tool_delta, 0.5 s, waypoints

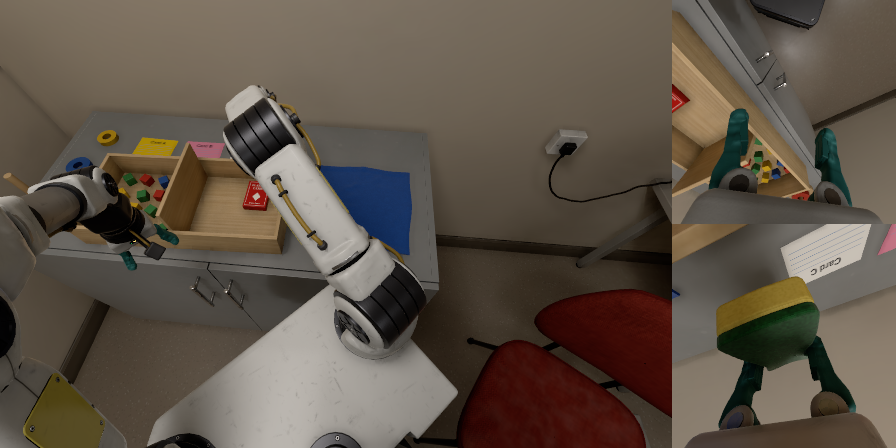R -177 612 695, -1 81 58, -99 -10 11, 44. L -365 559 275, 0 100 0, -77 0 -64, 72. Camera 756, 0 86 52, 100 0 0

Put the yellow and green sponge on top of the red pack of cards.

R616528435498501497498 L500500500
